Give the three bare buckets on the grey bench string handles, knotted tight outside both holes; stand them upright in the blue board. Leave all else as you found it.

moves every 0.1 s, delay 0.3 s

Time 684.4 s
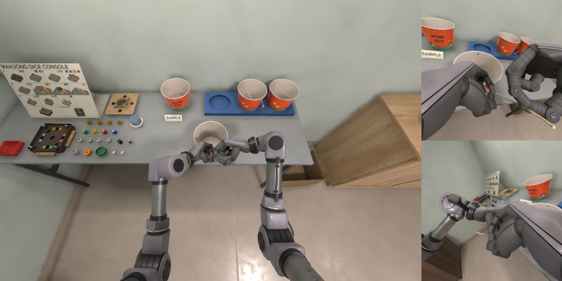C562 R507643306437549440431499572000t516541609i521550610m505545564r488542557l472540552e552644240 L505659318573568493506483402000t515458610i521450610m505456575r489460566l473462559e457650221 E500562

Lm500500497r500500497
Lm500500497r500500497l500500498
Lm500500497l500499498
Lm500500497r500499498
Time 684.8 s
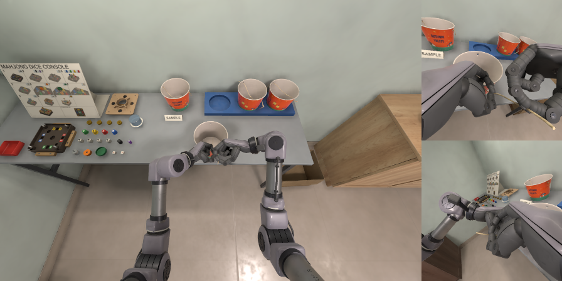C562 R507643306437549440431499572000t516541609i521550610m505545564r488542557l472540552e552644240 L505659318573568493506483402000t514458609i521450610m505456571r489460563l473462557e457650221 E500562

R500500501499500500500 L500500500499499500500
R500501502497501500500 L499500501497495498500l500499499
R500501504495503501500 L497500501494490496500m500500499r500499499
R500502507490506501500 L495501501489482492500
R500503510485508502500 L494501501484474488500
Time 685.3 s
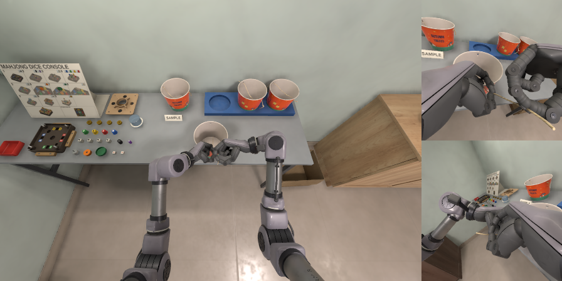C562 R507643306437549439431500572000t516541609i521550610m505545564r488542557l472540552e552644240 L504660318573568493507483402000t514458609i521450610m505456567r489459560l473462554e457650221 E500562

R500504512482508502500 L493501502481470485500
R500504513480509503500 L493502501478468483500
R501504512480508503500 L495502501477469481500
R503505511479507503500 L497502500477471480500
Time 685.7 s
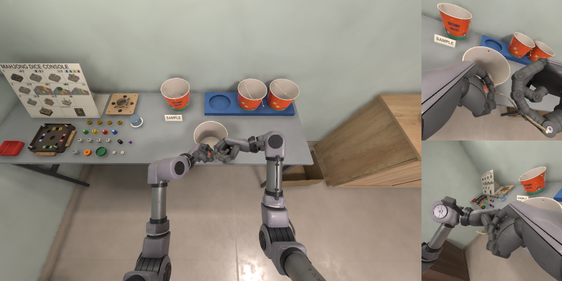C562 R507644308432539438436509576000t516541609i521550610m505545564r488542557l472540552e553644241 L503659319581559503528467410000t514458609i521450610m505456566r488458559l472461554e457650218 E500562

R505504511477506504500 L499502500476473477500
R506504511477506503500 L500501500475475475500
R507502510476506500500 L501501501475477474500
R507501508475507498500 L502500502476480472500
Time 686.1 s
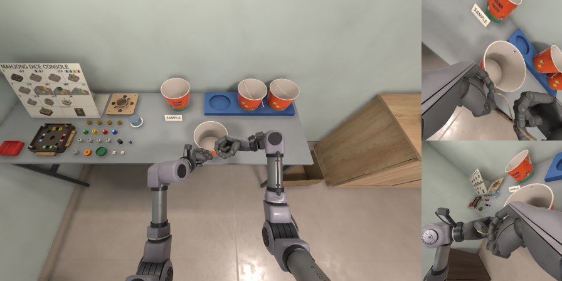C562 R507645314423514438444533576000t516541609i521550610m505545564r488542557l472540552e557643244 L501659320588537528547427450000t514458609i521450610m505456566r488458559l472461554e459650216 E500562

R507500507474507495500 L504500503475482470500
R506501505475506494500 L504500504475484471500
R507504505477506494500 L503500504472485474500
R508509502481506495500 L503499504469486477500
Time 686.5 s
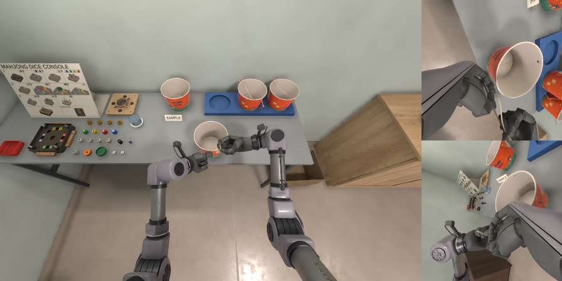C562 R510645318418494443450556567000t516540609i521550610m505545564r488542557l472540552e559642246 L502659321587518546526404489000t514458609i521450610m505456566r488458559l472461554e456650218 E500562

R508514500484505496500 L503499504466486480500
R507518499486505496500 L502500504465487482500
R504520499487506496500 L501500503463486483500
R499521499487508497500 L500499502463486485500
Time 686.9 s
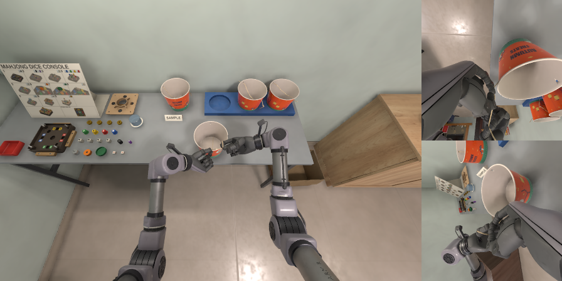C562 R512646320412484455461579548000t516541609i521550610m505545564r488542557l472540552e561641247 L503658323579507561485406531000t514458609i521450610m505456566r488458559l472461554e452649224 E500562

R494523497486510498500 L499499499464486487500
R491525496483511498500 L499498499465486490500
R490526493478512500500 L501498500466485495500
R490527491473513502500 L503499503469485501500
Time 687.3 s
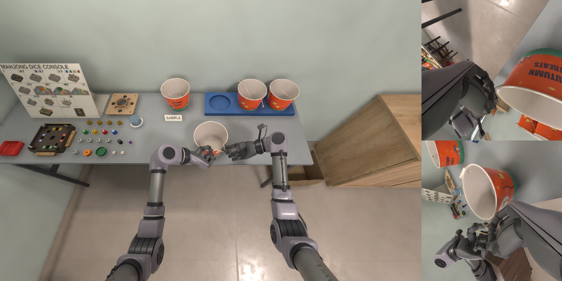C562 R513656320407480469470590532000t516540609i521550610m505545564r488542557l472540552e561643242 L503659325568526569452446569000t514458609i521450610m505456566r488458559l472461554e450647234 E500562

R491526488469513505500 L505499504471486505500
R490524487470513509500 L506499505471488506500
R488515490480510515500 L504499506469495502500
R485506494493507520500 L501500505468501496500
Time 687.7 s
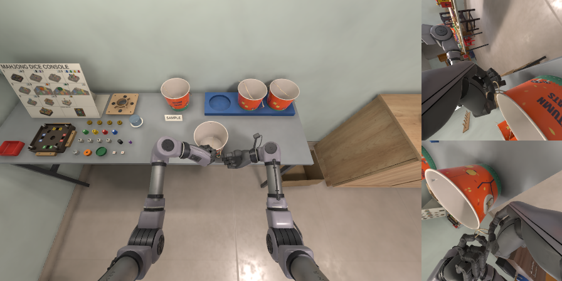C562 R509666318404473494472596505000t516540609i521550610m505545564r488542557l472540552e558647235 L503659325555555563434483573000t514458609i521450610m505456566r488458559l472461554e452644240 E500562

R484497499506503522500 L497500504471507490500
R483492500514502524500 L497501503473511486500
R486490501515502521500 L497501502478510486500
R490492502511501514500 L498501501485506490500
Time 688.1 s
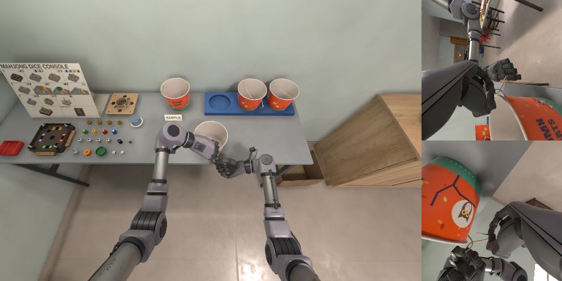C562 R504671315414452514450586488000t516540609i521550610m505545564r488542557l472540552e557648231 L504660326553577535430515570000t514458609i521451610m505456566r488458559l472461554e451635255 E500562

R495496500506500507500 L499502499492503495500
hold
hold
R500501500500500500500 L500501500500500500500
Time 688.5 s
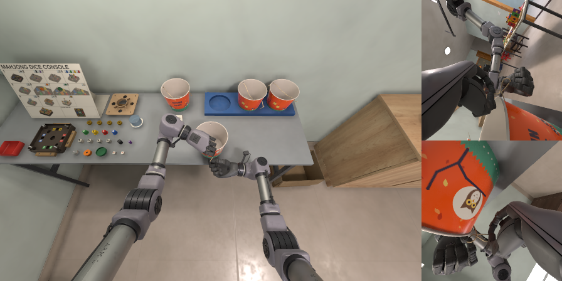C562 R499667315429430505430571502000t516540609i521550610m505545564r488542557l472540552e555646236 L504660325568573508444545570000t514458609i521451610m505456566r488458559l472461554e449627265 E500562

hold
R500500500
hold
R500500499499500500500
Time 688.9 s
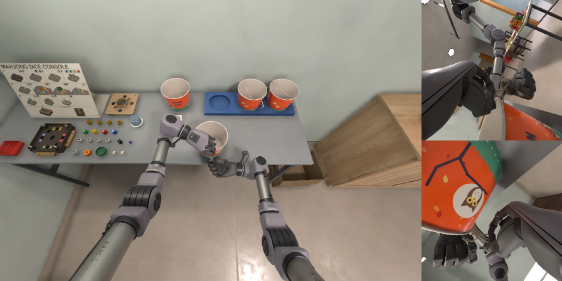C562 R499666315430428504428570504000t516540609i521550610m505545564r488542557l472540552e555646237 L504660325569572505445547569000t514458609i521451610m505456566r488458559l472461554e449626267 E500562

R499501499499499500500
R498501497498497500500
R497500495497496500500
R496499495497496500500
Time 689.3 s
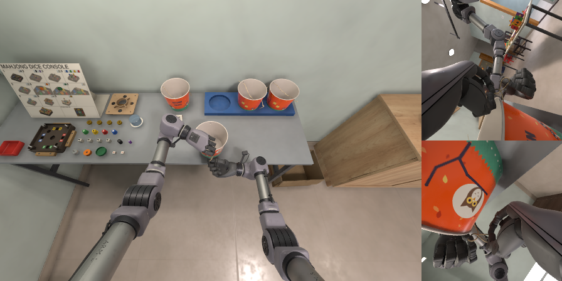C562 R499666315431428504428570503000t516540609i521550610m505545564r488542557l472540552e555646237 L504660325569572505445547569000t514458609i521451610m505456566r488458559l472461554e449626267 E500562

R496498495496495500500
R497496497497496500500
R498494500498497501500
R498495500499498501500
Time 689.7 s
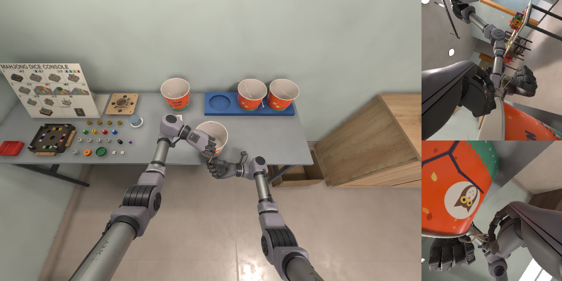C562 R498666313430428503428570496000t516540609i521550610m505545564r488542557l472540552e554646237 L504660325569572505445547569000t514458609i521451610m505456566r488458559l472461554e449626267 E500562

R499496501499499500500
hold
hold
hold
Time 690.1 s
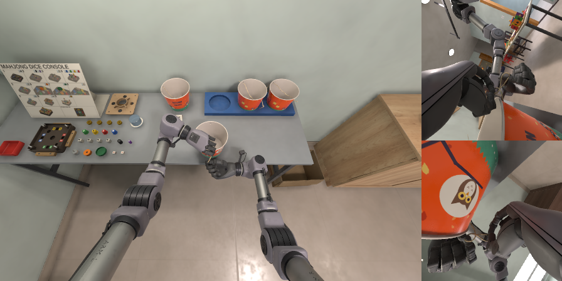C562 R497665313431428503428569491000t516540609i521550610m505545564r488542557l472540552e553645238 L504660325569572505445547569000t514458609i521451610m505456566r488458559l472461554e449626267 E500562

R500499500
R500498501499500501500
R500498502497500501500
R500497503496501501500
R501497503497501500500
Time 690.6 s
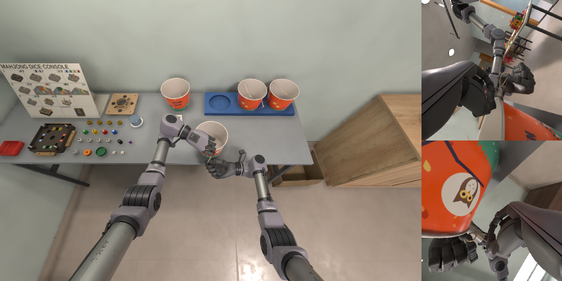C562 R497664313430428503428569491000t516540609i521550610m505545564r488542557l472540552e553646237 L504660325569572505445547569000t514458609i521451610m505456566r488458559l472461554e449626267 E500562

R502499503498500500500
R503500503
R502499503
hold
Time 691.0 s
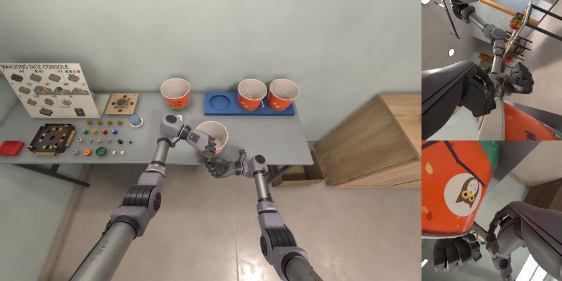C562 R497663314431428507427568489000t516540609i521550610m505545564r488542557l472540552e554646237 L504660325569572505445547569000t514458609i521451610m505456566r488458559l472461554e449626267 E500562

R500500500
hold
hold
hold
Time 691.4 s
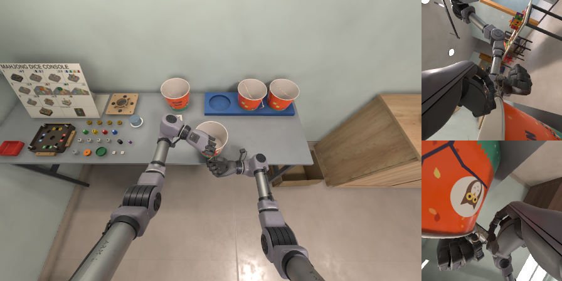C562 R498663315431428507427568488000t516540609i521550610m505545564r488542557l472540552e554645238 L504660325569572505445547569000t514458609i521451610m505456566r488458559l472461554e449626267 E500562

R499500499
R498501497
R497501496
R496501497
R496500498
R497500500
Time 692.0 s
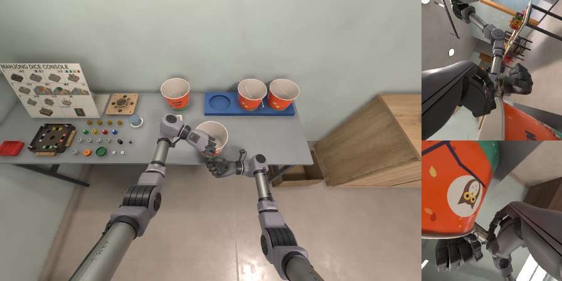C562 R497663314431428507428568488000t516540609i521550610m505545564r488542557l472540552e554646238 L504660325569572505445547569000t514458609i521451610m505456566r488458559l472461554e449626267 E500562

R498499502
R499499503
hold
R500500501
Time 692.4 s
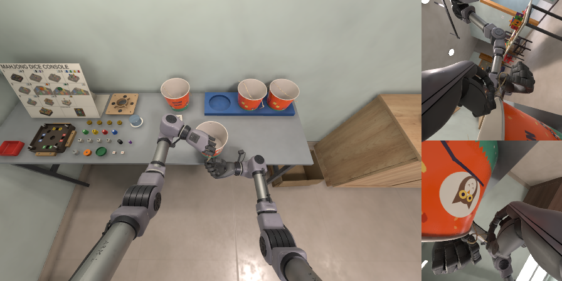C562 R496663314431428507427568488000t516540609i521550610m505545564r488542557l472540552e553646237 L504660325569572505445547569000t514458609i521451610m505456566r488458559l472461554e449626267 E500562

hold
hold
R501500499
R501501498
R501501496
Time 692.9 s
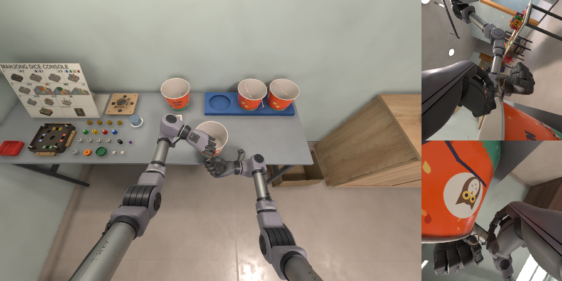C562 R496663315431428507427568488000t516540609i521550610m505545564r488542557l472540552e553645238 L504660325569572505445547569000t514458609i521451610m505456566r488458559l472461554e449626267 E500562

R500501495
R500502495
R500502495
R501501496
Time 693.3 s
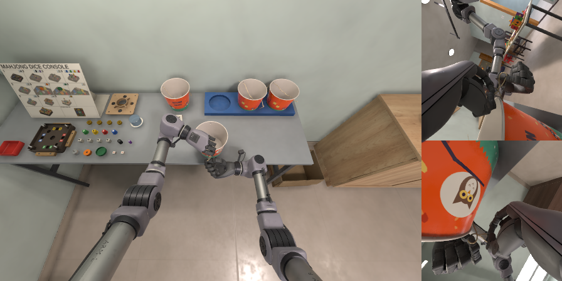C562 R496663313431428507428568488000t516540609i521550610m505545564r488542557l472540552e553646237 L504660325569572505445547569000t514458609i521451610m505456566r488458559l472461554e449626267 E500562

hold
R500501499
hold
hold
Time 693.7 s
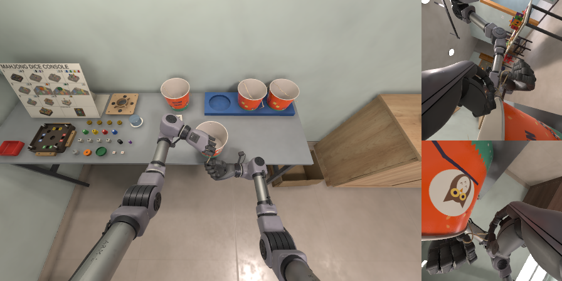C562 R496664312431428507428568488000t516540609i521550610m505545564r488542557l472540552e553647235 L504660325569572505445547569000t514458609i521451610m505456566r488458559l472461554e449626267 E500562

hold
R500499500
R499498500
R498496500
R497496501
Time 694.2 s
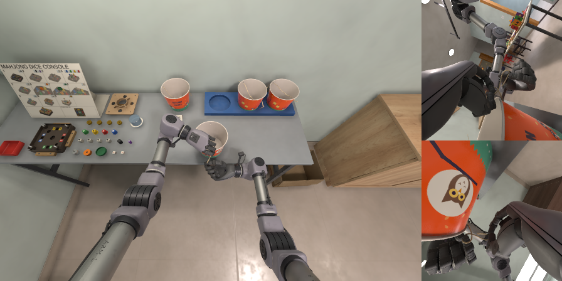C562 R496664311431428507427568488000t516540609i521550610m505545564r488542557l472540552e553647235 L504660325569572505445547569000t514458609i521451610m505456566r488458559l472461554e449626267 E500562

R498497504
R499498506
R500499507
R501499506
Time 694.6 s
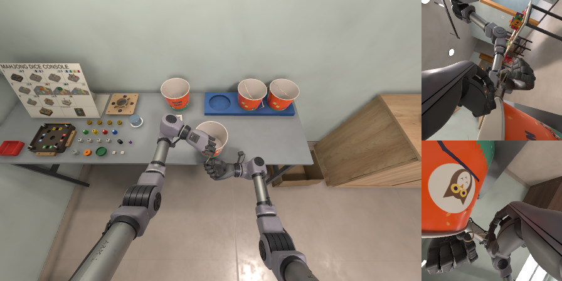C562 R495662312431428507427568488000t516540609i521550610m505545564r488542557l472540552e552647234 L504660325569572505445547569000t514458609i521451610m505456566r488458559l472461554e449626267 E500562

R501500504
R501501502
hold
hold
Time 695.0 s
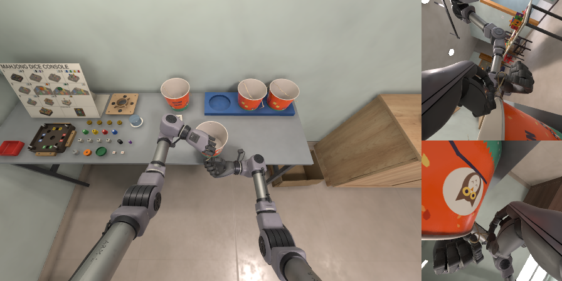C562 R495662314431428507427568488000t516540609i521550610m505545564r488542557l472540552e552646237 L504660325569572505445547569000t514458609i521451610m505456566r488458559l472461554e449626267 E500562

R501500501
R502500501
R504499500
R504499500
R505500500
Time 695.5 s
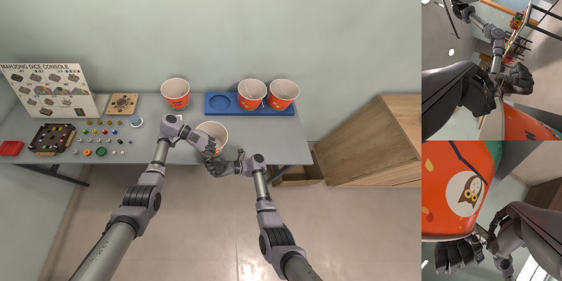C562 R496662315431428507427568488000t516540609i521550610m505545564r488542557l472540552e553645238 L504660325569572505445547569000t514458609i521451610m505456566r488458559l472461554e449626267 E500562

R505500500
R504500500
R502500500
hold
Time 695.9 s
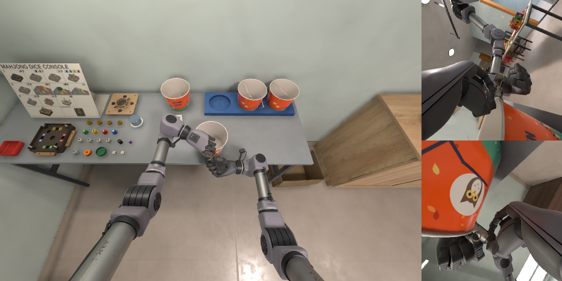C562 R498662315431428507427568488000t516540609i521550610m505545564r488542557l472540552e554645238 L504660325569572505445547569000t514458609i521451610m505456566r488458559l472461554e449626267 E500562

hold
R500500500500501500500 L500500500500499500500
R500500500500502500500 L500500500500498500500
R499501499500504500500 L500500499500496500500
R499501499500506500500 L500500499500494500500
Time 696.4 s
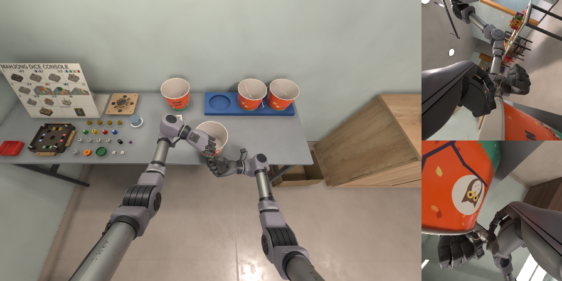C562 R498662315431428507427568488000t516540609i521550610m505545564r488542557l472540552e555646237 L504660325569572506445547569000t514458609i521451610m505456566r488458559l472461554e449626267 E500562

R499500499500507500500 L500500499500492500500
R499499499499507500500 L500500499500491500500
R498499500499506500500 L500500500500492500500
R499500499500506500500 L500500500500493500500
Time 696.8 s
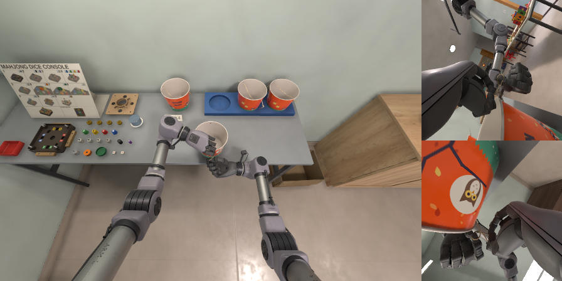C562 R498662315432428513427568494000t516540609i521550610m505545564r488542557l472540552e554647233 L504660325568572511439547564000t514458609i521451610m505456566r488458559l472461554e448630262 E500562

R499500500500505501500 L500500500500495500500
R499500500500503500500 L500500499500496499500
R499500500500501500500
R500500500
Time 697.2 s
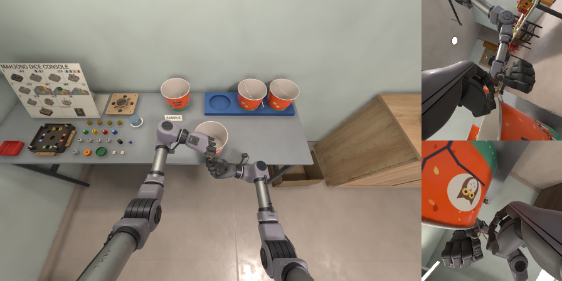C562 R498662315433428518427568499000t516540609i521550610m505545564r488542557l472540552e553649229 L504660326567572518433547558000t514458609i521451610m505456566r488458559l472461554e448634258 E500562

hold
hold
R500500500499500501500
R500499500497500502500
R500498500494500503500
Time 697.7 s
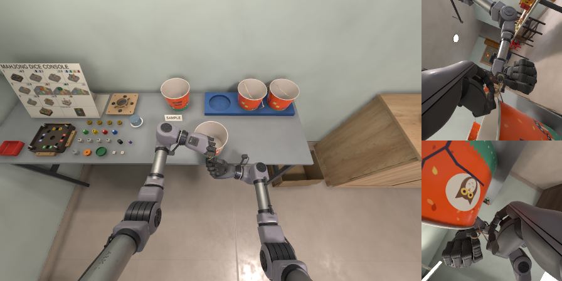C562 R497662315434428519426568500000t516540609i521550610m505545564r488542557l472540552e553649227 L504660325567572519432548556000t514458609i521451610m505456566r488458559l472461554e448635256 E500562

R501498499493500504500
R501498499491500505500
R501498500491500505500
R500497501493500504500
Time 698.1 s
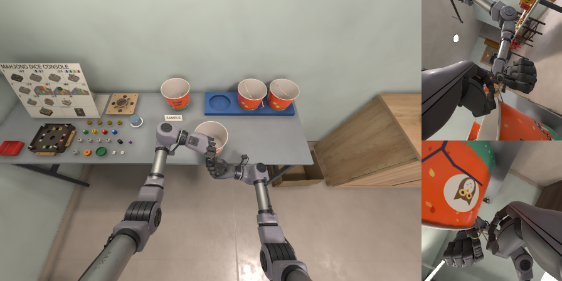C562 R498661315435427523425566497000t516540609i521550610m505545564r488542557l472540552e553649227 L504660325567572519432548556000t514458609i521451610m505456566r488458559l472461554e448635256 E500562

R501498502496500502500
R501499502498500501500
hold
hold
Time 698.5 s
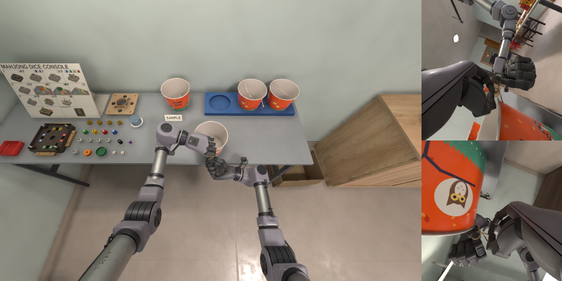C562 R498660316440426531420560490000t516540609i521550610m505545564r488542557l472540552e553650225 L504660325567572519433548556000t514458609i521451610m505456566r488458559l472461554e448635256 E500562

hold
R501501501501499498500
R503501503502497496500
R504501504504494493500
R504501505504493492500
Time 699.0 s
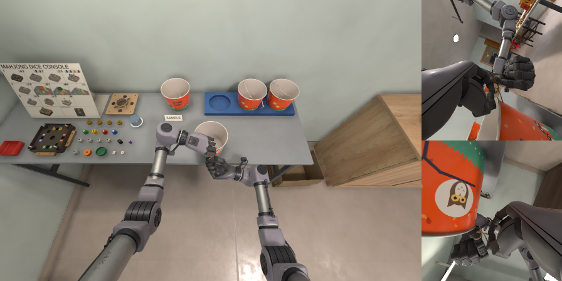C562 R498660316441426533420559489000t516540609i521550610m505545564r488542557l472540552e553650225 L504660325567572519432548556000t514458609i521451610m505456566r488458559l472461554e448635256 E500562

R503501504504494493500
R502501503503495495500
L500500500
R501500501500499499500
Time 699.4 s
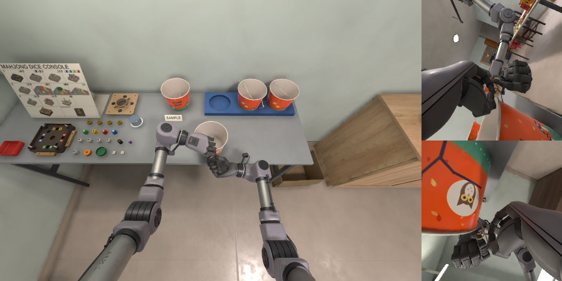C562 R500661318432431524427567486000t516540609i521550610m505545564r488542557l472540552e555648231 L504660326567572519432548556000t514458609i521451610m505456566r488458559l472461554e448635256 E500562

hold
R500500500
hold
R500500500501499498500
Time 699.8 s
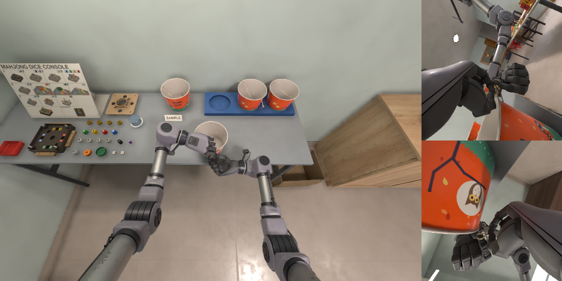C562 R500661318428433520430570484000t516540609i521550610m505545564r488542557l472540552e555647233 L504660325567572519432548556000t514458609i521451610m505456566r488458559l472461554e448635256 E500562

R501501501502497496500
R502500503504494493500 L501499500
R503500505505492491500 L501499500
R503501506506490489500
R503501506507489487500
